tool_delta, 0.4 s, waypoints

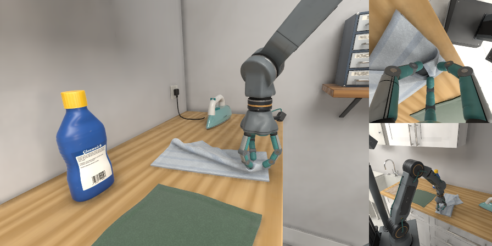R 190 264 475, 0 100 0, -5 0 -100, 34, tips 0 -26 146, 21 12 146, -21 12 146. Camera 304, -2 28 96, 100 6 0

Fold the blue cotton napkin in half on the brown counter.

R503510497500500500507t500499500i505502500m497503500
